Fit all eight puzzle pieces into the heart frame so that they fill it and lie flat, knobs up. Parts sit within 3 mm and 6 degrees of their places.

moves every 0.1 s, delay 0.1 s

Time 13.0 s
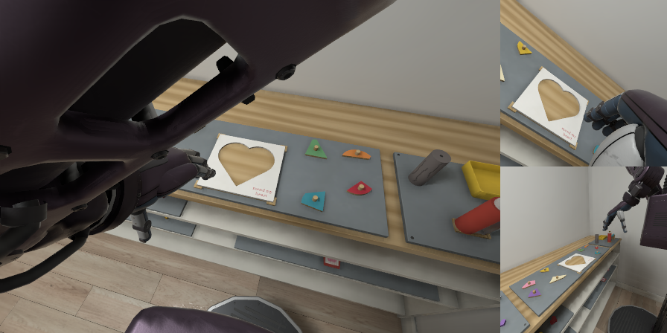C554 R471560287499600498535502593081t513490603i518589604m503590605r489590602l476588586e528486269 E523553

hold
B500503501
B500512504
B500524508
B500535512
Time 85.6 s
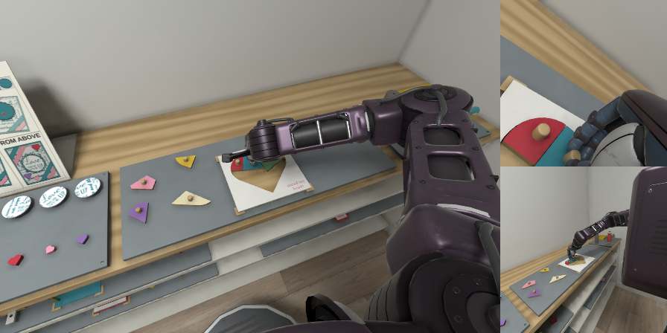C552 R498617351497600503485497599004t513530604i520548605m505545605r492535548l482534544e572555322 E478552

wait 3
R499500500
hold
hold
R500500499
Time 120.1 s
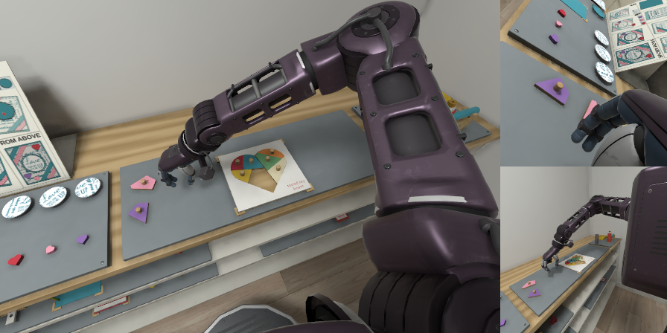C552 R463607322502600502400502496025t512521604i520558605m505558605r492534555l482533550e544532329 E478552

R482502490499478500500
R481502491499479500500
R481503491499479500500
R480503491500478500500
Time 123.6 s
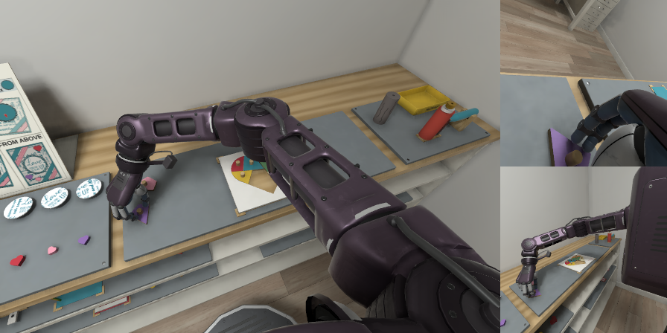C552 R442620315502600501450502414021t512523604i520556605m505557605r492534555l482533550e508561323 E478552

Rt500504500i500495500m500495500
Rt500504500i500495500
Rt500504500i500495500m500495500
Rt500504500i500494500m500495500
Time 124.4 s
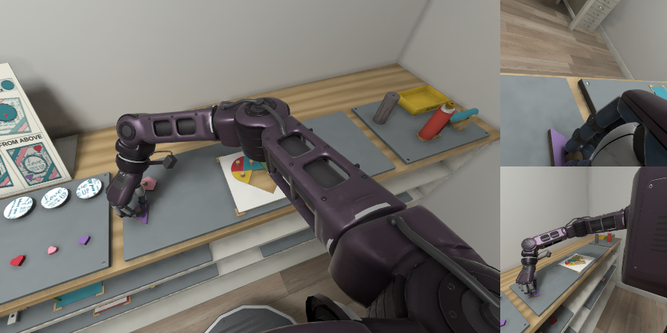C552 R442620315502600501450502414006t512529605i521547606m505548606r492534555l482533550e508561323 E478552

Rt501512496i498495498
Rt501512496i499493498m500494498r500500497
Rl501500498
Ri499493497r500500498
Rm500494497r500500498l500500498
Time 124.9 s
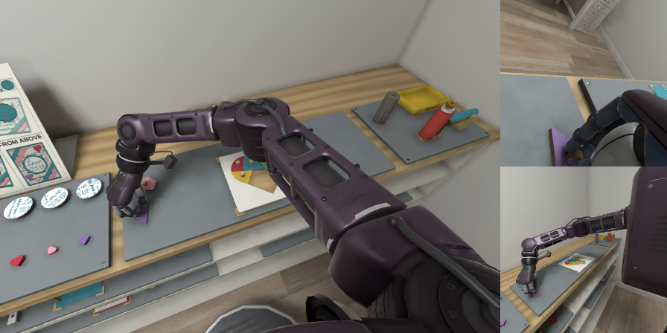C552 R442620315502600501450502414003t512531604i521546606m505548605r492534552l483533548e508562323 E478552

R500498499
R500495499i498495498r500500498l500500498
R500493499
R501492499r500500498l500501498
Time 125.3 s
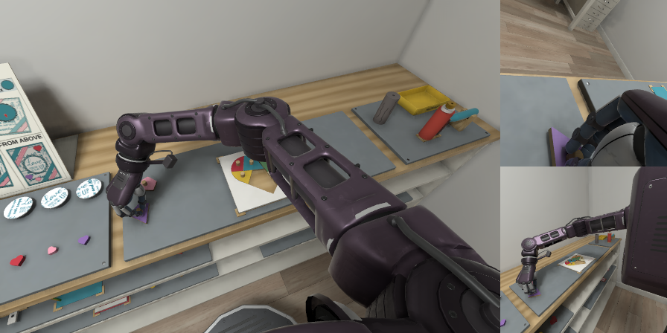C552 R442619315502600501450502414003t512531604i520545605m505548605r492534550l483533545e509561323 E478552

R503491499500501500500
R505491500500504500500
R509492501500507500500r499501499l500501499
R513493502500511500500
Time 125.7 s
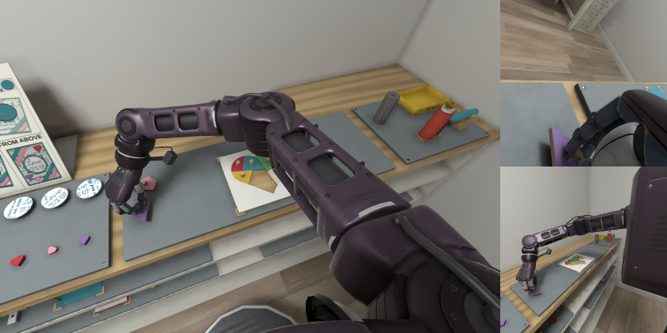C552 R443616315502600501448502415003t512531604i520546605m505548605r492534549l482534544e511559324 E478552

R518492503500514500500
R520492504500516500500
R522493504500517500500r500501499e532486509
R522495504500518500500
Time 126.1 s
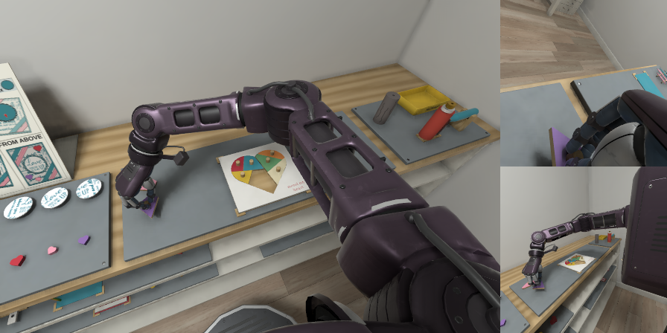C552 R449613316502600501434502425003t512531604i520546605m505548605r491534548l482535543e521556328 E478552

R523495505500519500500
R523496505499519500500
R523497506499519499500
R522498506500519499500
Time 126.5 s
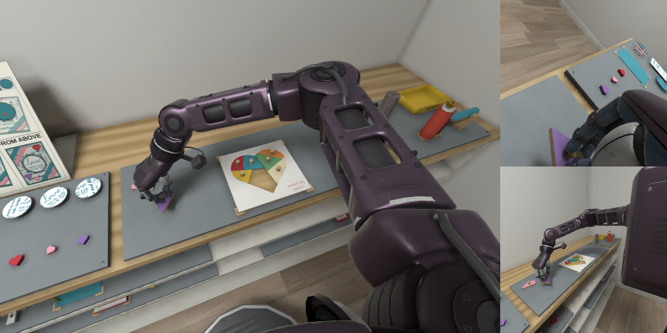C552 R457610317502600500417502444003t512531604i520546605m505548605r491535547l482535543e535550330 E478552

R522497506500519500500
R522497504500518500500e525481498
R523497504500519500500
R523498504500519500500
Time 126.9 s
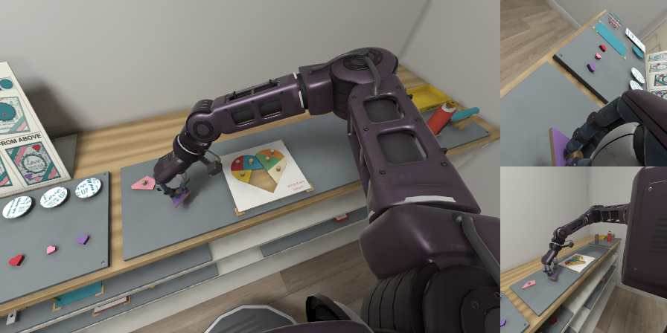C552 R465610318502600499405502468003t512531604i520546605m505548605r491535547l482535543e545545330 E478552

R523499504500519500500
R522498505500519499500
R522498505500519499500
R522498506500519499500
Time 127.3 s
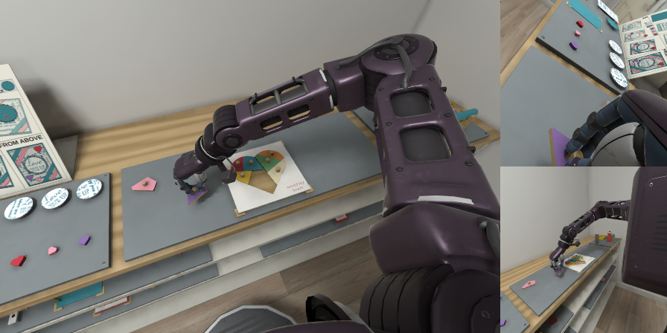C552 R473610320502600499400502493003t512531604i520546605m505548605r491535547l482535543e555540328 E478552

R523498506500519500500
R523498505500519500500
R522499504500519500500
R521500505500519500500
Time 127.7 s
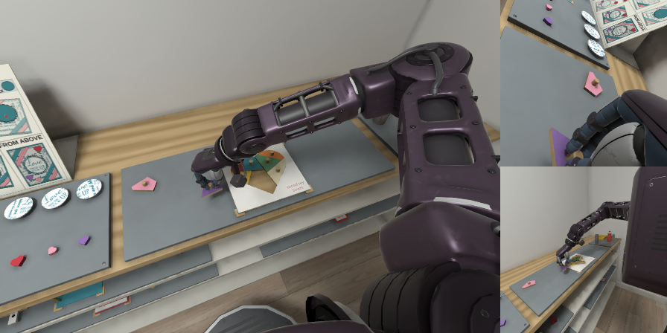C552 R481609322502600499402502519003t512531604i520546605m505548605r491535547l482535543e565542325 E478552

R521501505500519500500
R522501505501518500500
R523501505500518499500e519504490
R523500506500519499500
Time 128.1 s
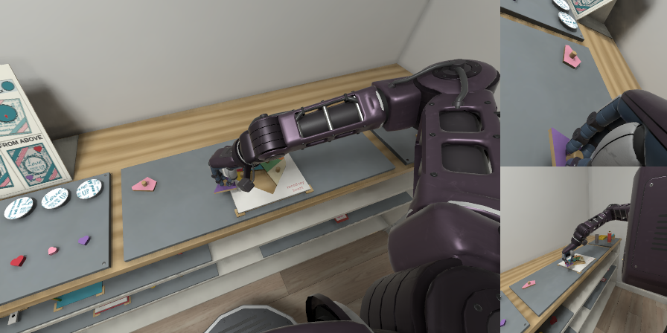C552 R488610324501600498410501544003t512531604i520546605m505548605r491535547l482535543e574546322 E478552

R522501506500519500500
R523501505501519500500i499496499r500501500
R523502505500518500500
R522502505500519499500
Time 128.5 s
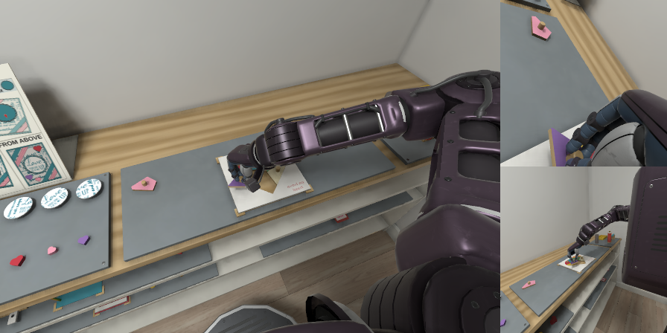C552 R496610327500600498424501565003t512531604i520546605m505548605r492535547l482535543e581547318 E478552

R521503504500518499500
R520504504500517499500
R518505504500515500500t501508498i499497499m500495498
R515505503500513500500e506501495
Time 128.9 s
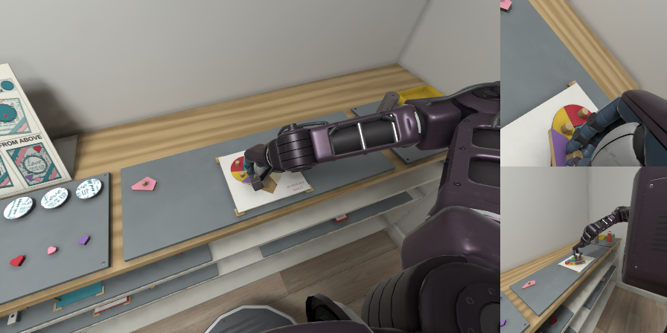C552 R503611330500600498443502582003t513531604i520546606m505548605r492536547l482535543e585549314 E478552

R511506502501510500500
R508506501501507499500r500500501
R504507500
R501507500
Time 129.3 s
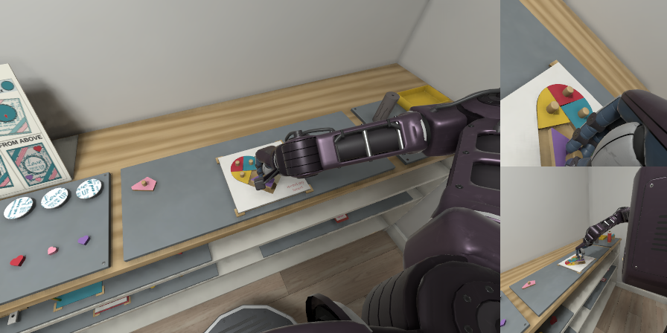C552 R508614332500600499456501590004t513531605i520546606m505548605r492536548l482535543e587551313 E478552

R499506499500500500500
R499504499
R500503499
hold
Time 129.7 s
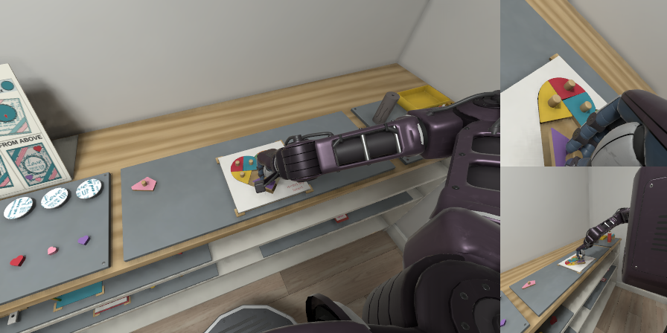C552 R508616332500600499457501590004t513531605i520546606m505548605r492536548l482535543e587551313 E478552

hold
R499500499
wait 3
R499500499500499501500
hold
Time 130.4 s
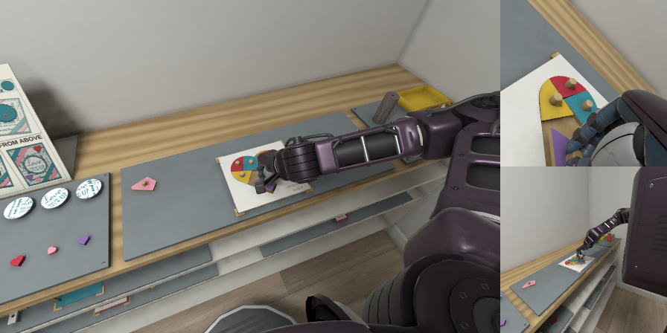C552 R509616332500600499456501590004t513531605i520546606m505548605r492536548l482535543e587552313 E478552

R499501499501498501500
hold
R500501498
R499501498
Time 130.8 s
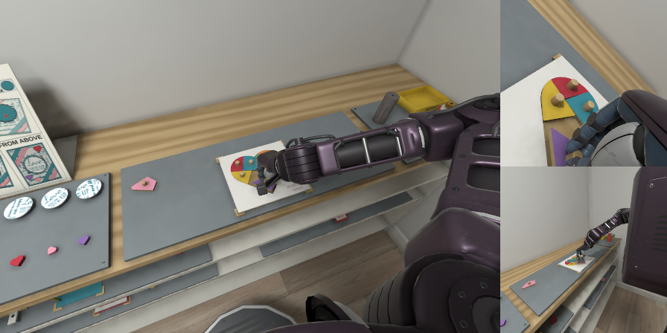C552 R508617332499600499455500589004t513531605i520546606m505548605r492536548l482535543e588552312 E478552

R499502499500499500500
R499502500
R499502499
R499502499
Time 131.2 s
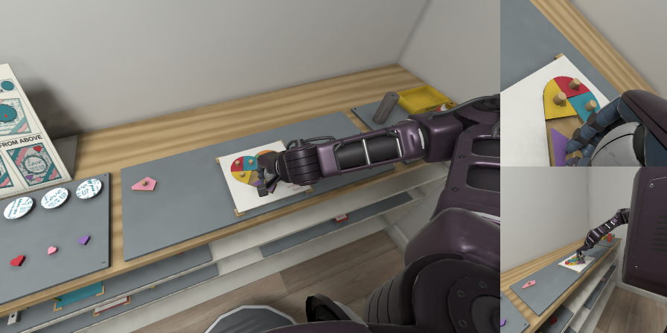C552 R509618332499600499454500589004t513531605i520546606m505548605r492536548l482535543e588552312 E478552

R499502499
hold
R500501500
hold
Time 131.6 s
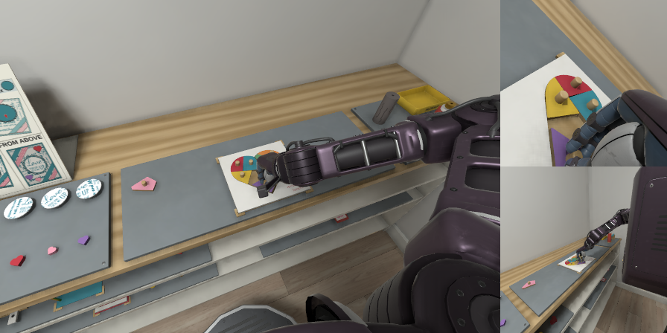C552 R508618331499600499454500589004t513531605i520546606m505548605r492536548l482535543e588553312 E478552

hold
hold
R500500498
hold
R501499497
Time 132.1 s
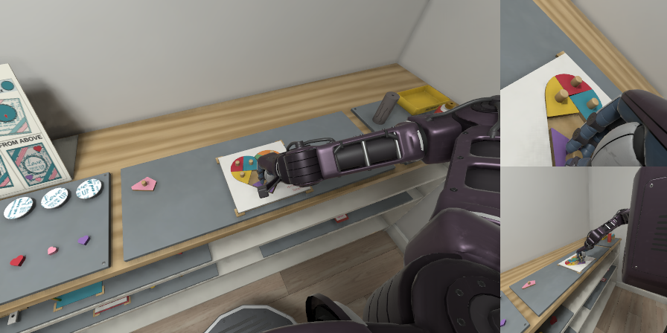C552 R509619331499600499454500589004t513531605i520546606m505548605r492536548l482535543e588553312 E478552

hold
R500499498
R500500498
hold
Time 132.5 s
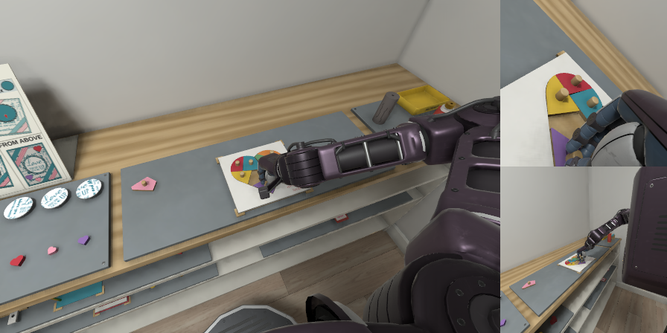C552 R509619331499600499454500589004t513531605i520546606m505548605r492536548l482535543e588553312 E478552

Rt500508497m499494497l500500501
hold
hold
Rt500504499i500499500m500497499
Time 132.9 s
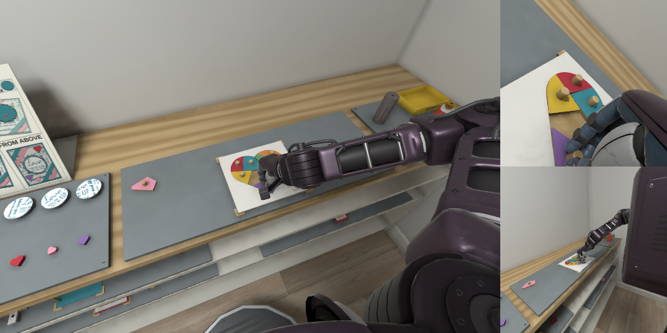C552 R509619331499600499454500589004t513531604i520546606m504548605r492536548l482535544e588553312 E478552

R499499500t500500501i501500500m501500500l500500499
Rt500498500i500502500m501503500
Rt500496500i500504500m500505500
R499499499t500492499i500510500m500508500r500500501l500500501
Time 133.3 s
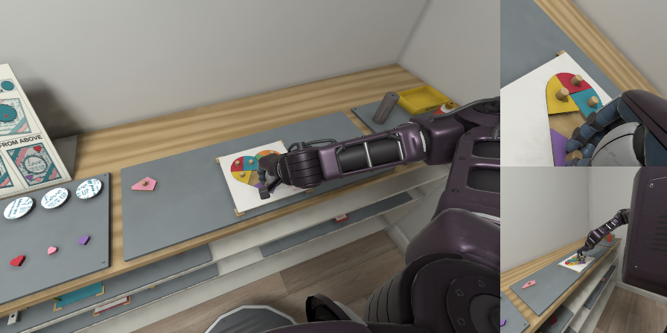C552 R509618331499600499454500589007t512529605i521547606m505550605r492536548l482535543e588553312 E478552

Ri499509500m500507500r500498503l501499503
Rt500496500i499505499m500503500r500499503l500499503
Rr500497503l501499504
Rt500501500m500499500r500498503l500499503
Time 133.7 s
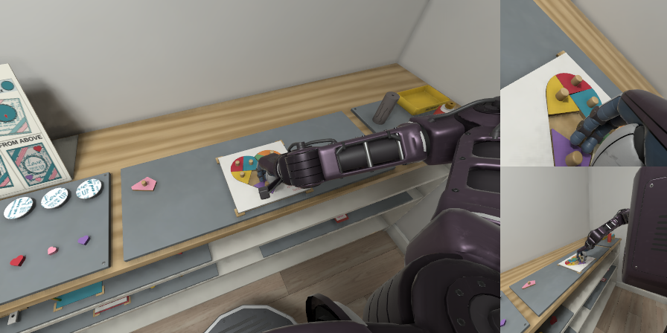C552 R509618331499600499454500589021t512522605i520556606m505557605r492535551l482534546e588553312 E478552

Rm500499500r500499503l500499503
R499499499
hold
Rr500501502l501500501
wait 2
R500498500t500498500i500503500m500502500
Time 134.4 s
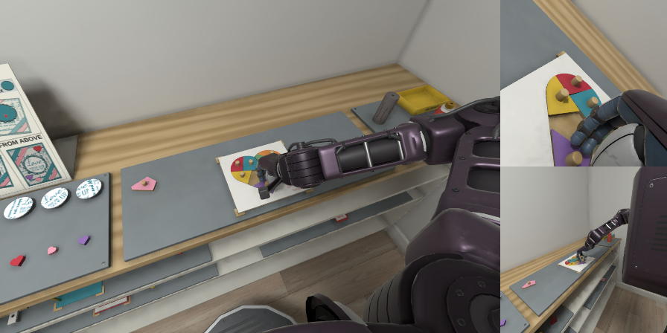C552 R509618331499600499454500589020t512523604i520555605m505556605r492534556l483532550e588553312 E478552

R500495500
R500493500t500498500i500502500
R499492499
R496491500m500501500
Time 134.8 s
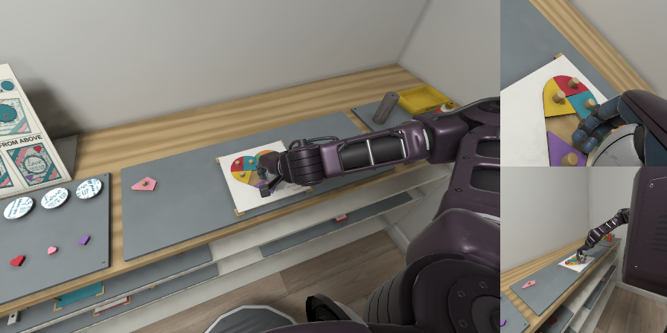C552 R509616331499600499454500589024t512521604i520558605m505557605r492534556l483533550e589552311 E478552

R493490500
R486491499
R479492499500499500500e484495514
R471493500500498500500
